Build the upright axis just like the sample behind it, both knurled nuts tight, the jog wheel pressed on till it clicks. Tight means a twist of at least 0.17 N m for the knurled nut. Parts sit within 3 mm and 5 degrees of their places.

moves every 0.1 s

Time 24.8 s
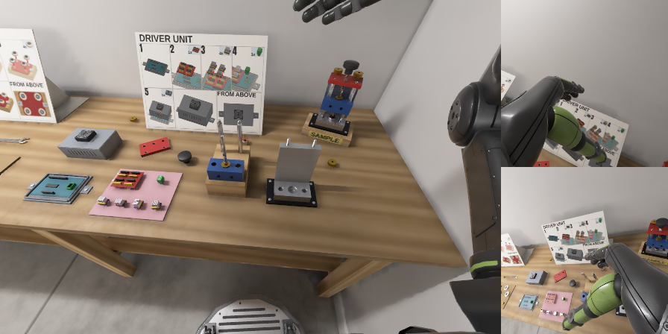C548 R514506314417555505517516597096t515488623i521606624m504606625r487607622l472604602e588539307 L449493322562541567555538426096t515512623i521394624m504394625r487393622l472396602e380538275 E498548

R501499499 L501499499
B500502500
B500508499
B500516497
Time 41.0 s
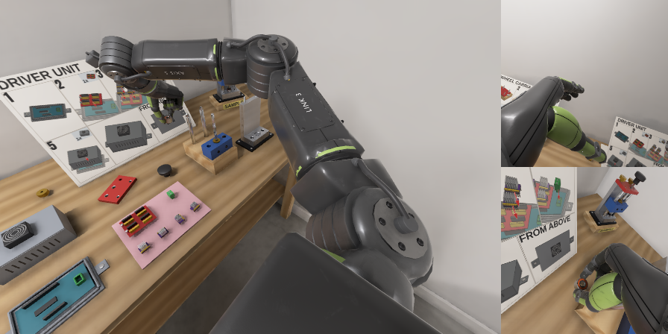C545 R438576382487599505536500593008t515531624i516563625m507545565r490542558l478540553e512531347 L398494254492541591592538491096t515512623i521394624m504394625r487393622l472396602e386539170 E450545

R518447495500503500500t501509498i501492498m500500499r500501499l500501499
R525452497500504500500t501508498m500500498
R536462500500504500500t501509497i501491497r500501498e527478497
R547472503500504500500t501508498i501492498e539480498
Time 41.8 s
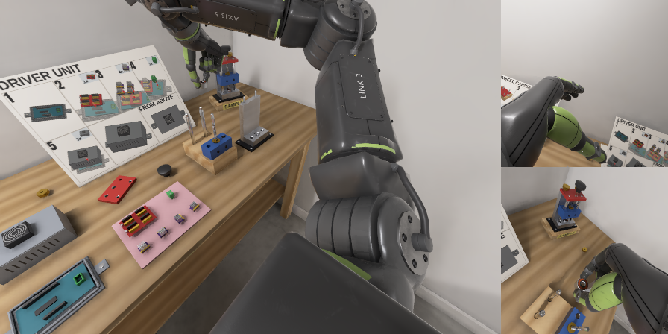C545 R472553383487599507546500589008t515531624i516563625m507545563r490543556l478541551e541520345 L398494254492541591592538491096t515512623i521394624m504394625r487393622l472396602e385539171 E450545

R555500507499503499500t501512496i501488496
R554502506500504499500t501513496i502486496
R552511507500504499500l500500499
R548522508500504500500i502487496
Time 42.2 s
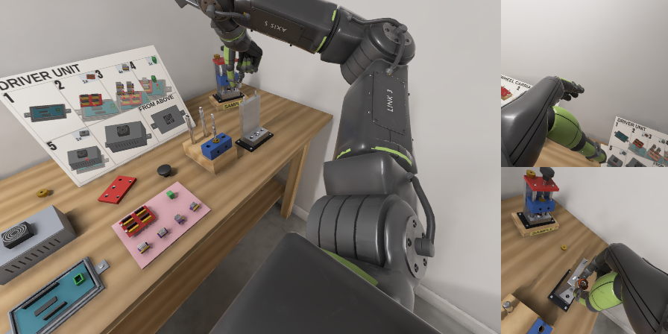C545 R495555386488599507551500586007t515532624i515563625m507545563r490543556l478541551e559529344 L397494254492541591592538491096t515512623i521394624m504394625r487393622l472396602e385539171 E450545

R536535508500504500500
R524545508500504500500
R514551508500504499500
R508552507500504499500t501509498i501491497
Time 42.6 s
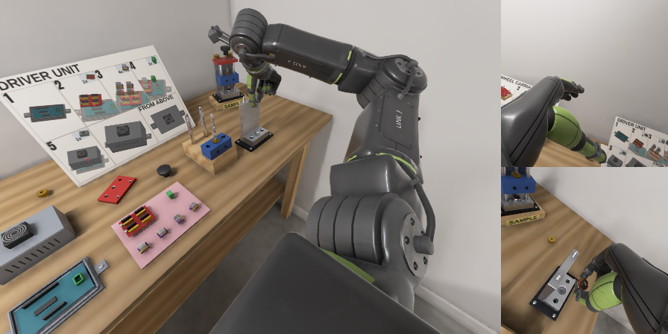C545 R507573390488599508555500583007t515532624i515563625m507545563r490543556l478541551e569542342 L397494254492541591592538491096t515512623i521394624m504394625r487393622l472396602e385539170 E450545

R504550507500503500500t501505499i501495499l501500501
R502545507501502500500i501494498m500500501r500500501
R499535506t501508498i501493498
R495523505500501500500t500510497i501491497
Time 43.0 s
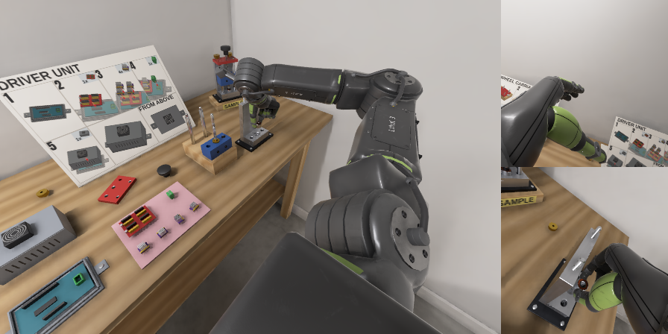C545 R508593393489599508558500581008t515531624i515563625m507545564r490543557l478541551e570546343 L397494254492541591592538491096t515512623i521394624m504394625r487393622l472396602e385539170 E450545

R495512503t501511497i502490497m500500499r500500499
R498504501t501509498i502491498
Rt501505499i501495499
R500499499m500500501r500500501
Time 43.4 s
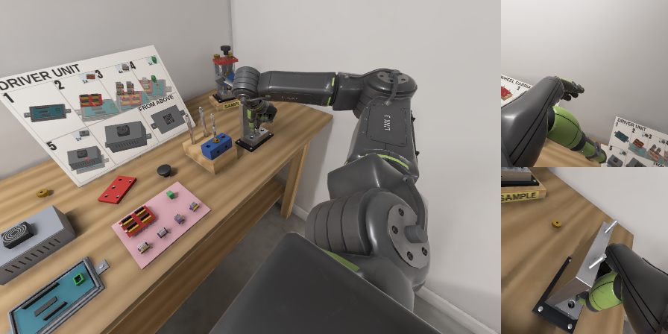C545 R507597394489599508559500581008t515531624i516563625m507544563r490543556l478541551e569546343 L397494254492541591592538491096t515512623i521394624m504394625r487393622l472396602e385539170 E450545

Rm500500502l500500501
hold
hold
R500498499
R499498499
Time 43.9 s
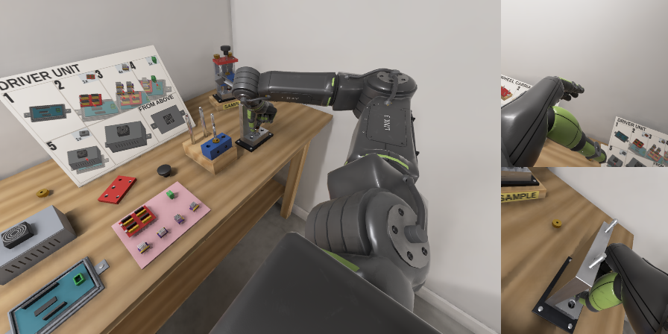C545 R507597394489599508559500581008t515531624i516563625m507544565r490543557l478541552e569546343 L397494254492541591592538491096t515512623i521394624m504394625r487393622l472396602e385539170 E450545

hold
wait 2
R501500498
R502502497
R503503497
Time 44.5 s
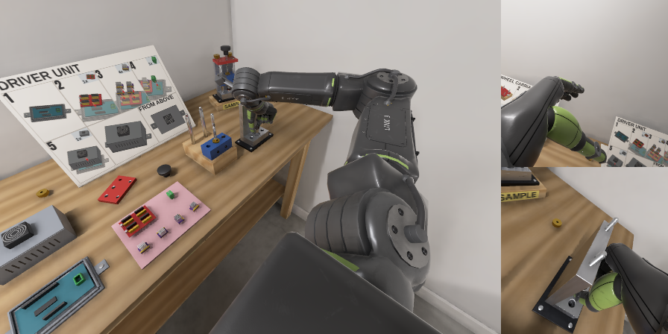C545 R507597393489599508559500581008t515531624i516563625m507544565r490543557l478541552e569547343 L397494254492541591592538491096t515512623i521394624m504394625r487393622l472396602e385539170 E450545

R503504498
R502504499
R500503499
R500502499
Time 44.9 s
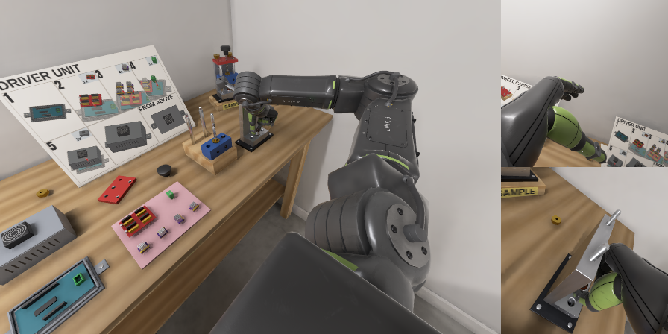C545 R507599393489599508559500581008t515531624i516563625m507544565r490543557l478541552e570547343 L397494254492541591592538491096t515512623i521394624m504394625r487393622l472396602e385539170 E450545

R500502499
R500501499
hold
hold
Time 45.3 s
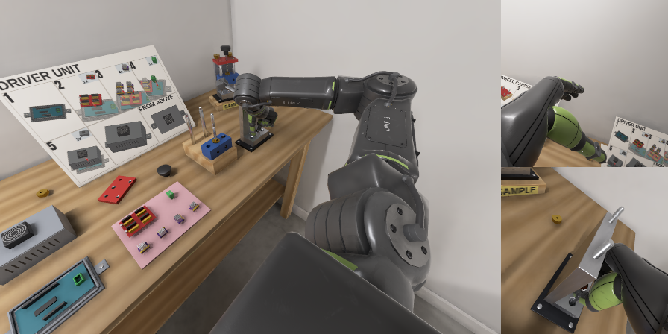C545 R507600393489599508559500581008t515531624i516563625m507544565r490543557l478541552e570547343 L397494254492541591592538491096t515512623i521394624m504394625r487393622l472396602e385539170 E450545

hold
Rt500504499i500496499
R500498499t500501500i500499500
Rt500499500i500501500
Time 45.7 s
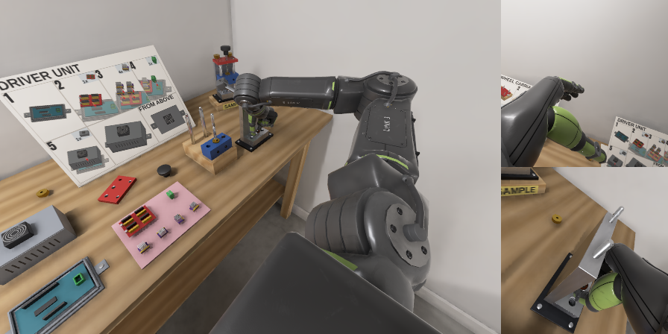C545 R507600393489599508559500581008t515531624i516564625m507544565r490543557l478541552e570547343 L397494254492541591592538491096t515512623i521394624m504394625r487393622l472396602e385539170 E450545

R500497499t500497500i500503500
R500493499t500495500i500505500
R501488498t500491500i500508500m500498503r500500502l500500502
R502481498m500500506r500497504l501497503
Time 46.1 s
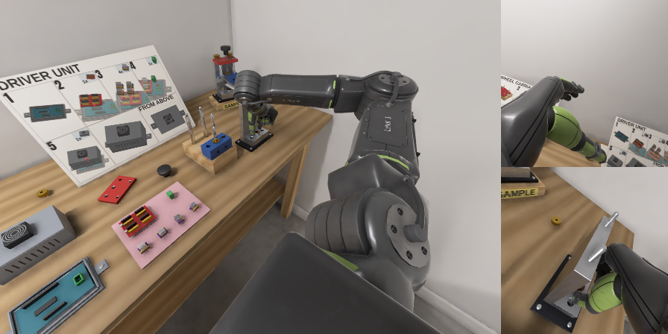C545 R507597393489599508559500581016t515525625i516569626m507544565r490543558l478541553e570547343 L397494254492541591592538491096t515512623i521394624m504394625r487393622l472396602e385539170 E450545

R503476497m500500506r500497504l500499503
R502473497m499500506r500500502
R502475497r500500502l500500502
R501483498r500499503
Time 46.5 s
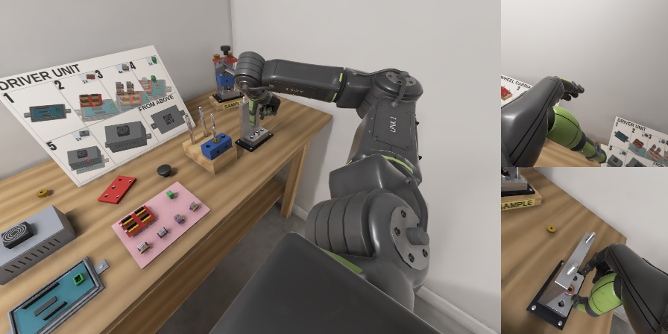C545 R508587392489599508559500581022t515521624i516573626m506543573r490541562l478540556e571546342 L397494254492541591592538491096t515512623i521394624m504394625r487393622l472396602e385539171 E450545

Ri499500500r500499503l501500502
Rr500500502l501500502
Rr500500502
Rr500500501
Rl500500501
hold
R500500500m500500501
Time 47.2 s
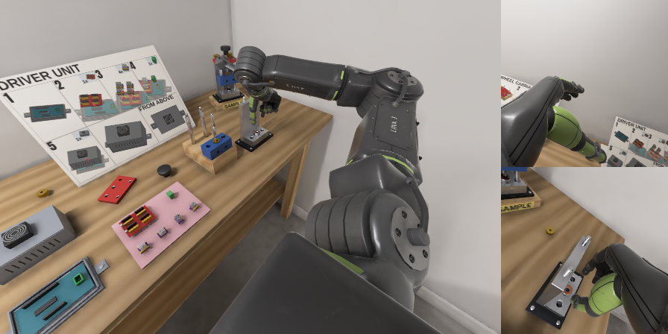C545 R509586392489599508559500581023t515521624i515573626m506543573r490540566l478539559e571546342 L397494254492541591592538491096t515512623i521394624m504394625r487393622l472396602e385539171 E450545

hold
R500499499
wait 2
Rt500499500i500501500
Rt500492501i501509501m500501511
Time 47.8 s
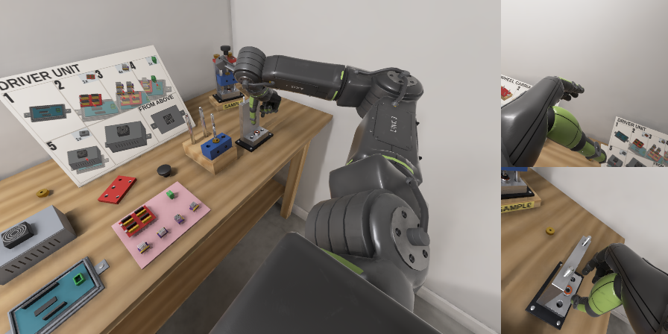C545 R509586392489599508559500581024t515520625i515574626m506543575r490540566l478539559e571546342 L397494254492541591592538491096t515512623i521394624m504394625r487393622l472396602e385539171 E450545

Rt500481501i502520501m499512532
Rt500473499i505524500m498542547
Rt500475497i506520498m500554538
Ri506513497m501547517
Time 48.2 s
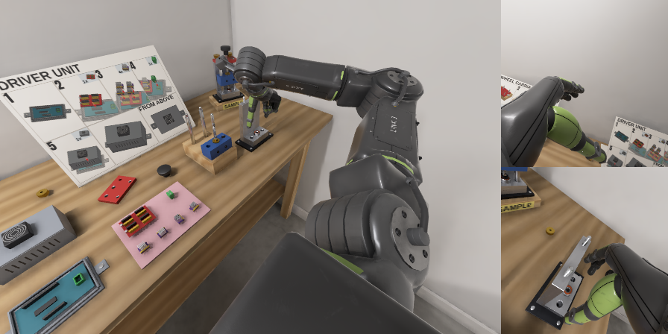C545 R509586392489599508559500581088t515492624i521601626m505588626r490540566l478539559e571546342 L397494254492541591592538491096t515512623i521394624m504394625r487393622l472396602e385539170 E450545

Rm502527502
Rt500498500i502503499
hold
hold
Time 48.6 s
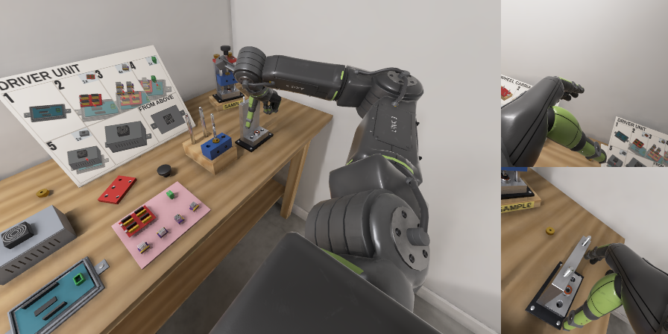C545 R509586392489599508559500581096t515488623i524606624m506606625r490540566l478539559e571546342 L397494254492541591592538491096t515512623i521394624m504394625r487393622l472396602e385539170 E450545

hold
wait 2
R499496497500499500500t500503501i500498501m500499500
R493484482500496499500t500516502i500484502m500488500
R486470466501493498500t500511501i500484501
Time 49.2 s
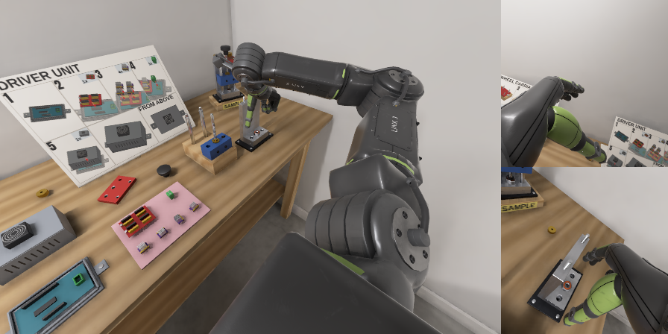C545 R507582387489599508556499583085t515497625i523596626m506599626r490540566l478539559e571545342 L397494254492541591592538491096t515512623i521394624m504394625r487393622l472396602e385539170 E450545

R482463458501491497500t500512500m500489500e493482501
R482462457501490497500t500509499i500491499m500488500e488480502
R482462458500490497500t500511500i500488500m500488500e486478502
R480464459500490496500t500514500i500488500m500488500e483468500
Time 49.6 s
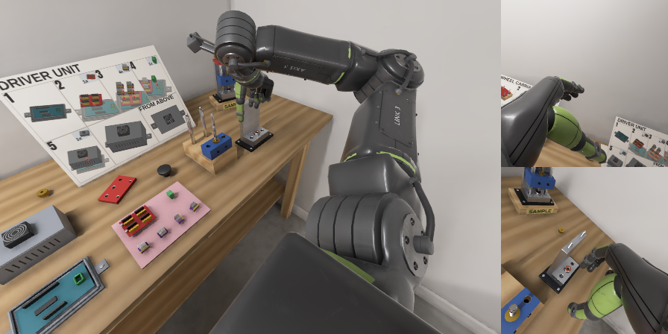C545 R499566370493599508543496590058t515510624i524581625m506584626r490540566l478539559e567538343 L397494254492541591592538491096t515512623i521394624m504394625r487393622l472396602e385539171 E450545

R473464465501489496500t500512500i500488500m500488500e477460498
R465467476501488496500t500510500i500489500m500488500e472457496
R457477495500488496500t500509500i500495500m500489500e467464497
R452487515501488496500t500502500i500496500m500494500e464475499
